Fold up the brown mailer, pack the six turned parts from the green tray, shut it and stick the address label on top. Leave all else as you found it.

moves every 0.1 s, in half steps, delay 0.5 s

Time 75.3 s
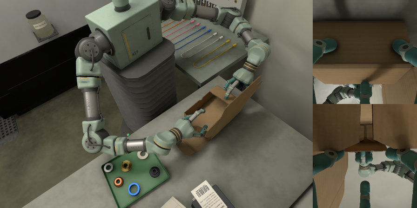C554 R532694361573529562456450575073t500455647i539522646m462522646e419677332 L576702396452577459586531460096t500556646i550472647m451472647e585649487

L499530490528500469500t500489495i489506497m510506497
L499528490528500467500t500489491i489506492m499500500
L500522492528500467500t500489488i489505489
Ri507498500 L502516491523500472500t500487493i491504499m508506500
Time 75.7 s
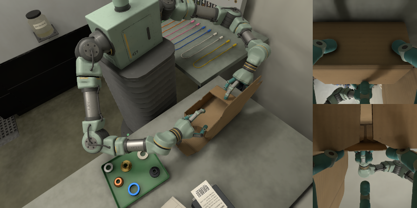C554 R532694361573529562456450575073t500455647i539522647m462522646e419677332 L576703396454579460587530460092t500552646i548473647m452472647e585649487

L503518491517498480500t500495503i496501504
Rt500490500 L504522493t500501505i497501503m512508499
L503530495500500500500i497501499
L503526495493500506500t500501500i496501497
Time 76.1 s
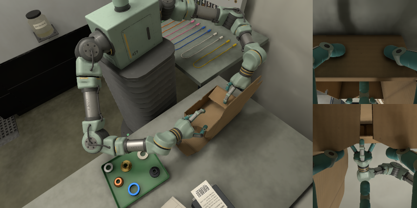C554 R532694361573529562456450575073t500456646i539523647m462522646e419677332 L577708395473593476592518464068t500537638i534482640m456474646e586646478

hold
Lm504503500
L498502499500500500500t500498499i496501499m505504500
Li495501498m506504499
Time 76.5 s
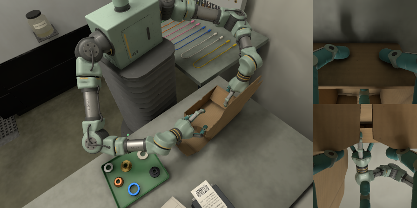C554 R532694361573529562456450575073t500455646i539522647m462522646e419677332 L578711394481597483593513466057t500533640i531483642m465478646e587645473

Lt500497499i494502498m506505499
Rt500490501 Lt500496499i493502498m507505499
Lt500496498i492502497m507505498
Lt500495498i492502497m507505498
